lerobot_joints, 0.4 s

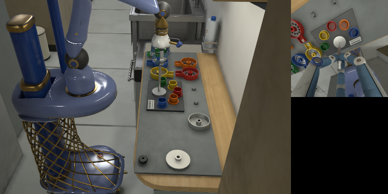R joints 2 8 6 106 -1 66 150, 454 21 1069, 0 1 -100, -83 -56 -1, 5, tips 0 -11 146, 10 1 146, -5 9 145. Torso joints 530. Base. Camera 433 -1151 1742, -3 80 -60, 100 4 0
{"j1.pos": 2.3, "j2.pos": 8.1, "j3.pos": 5.7, "j4.pos": 105.9, "j5.pos": -0.5, "j6.pos": 65.8, "j7.pos": 149.6, "grip.pos": 3, "thumb_x.pos": 0.0, "thumb_y.pos": -10.8, "thumb_z.pos": 145.7, "index_x.pos": 10.0, "index_y.pos": 0.6, "index_z.pos": 145.8, "middle_x.pos": -5.1, "middle_y.pos": 9.2, "middle_z.pos": 145.5, "t1.pos": 530.0, "forward.pos": 0.0, "left.pos": 0.0, "turn_left.pos": 0.0}

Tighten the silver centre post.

{"j1.pos": 2.1, "j2.pos": 8.1, "j3.pos": 5.4, "j4.pos": 105.8, "j5.pos": -0.5, "j6.pos": 65.9, "j7.pos": 152.6, "grip.pos": 18, "thumb_x.pos": 1.0, "thumb_y.pos": 12.3, "thumb_z.pos": 130.7, "index_x.pos": -23.9, "index_y.pos": -6.3, "index_z.pos": 120.8, "middle_x.pos": 15.7, "middle_y.pos": -18.8, "middle_z.pos": 121.7, "t1.pos": 530.1, "forward.pos": 0.0, "left.pos": -0.1, "turn_left.pos": 0.0}
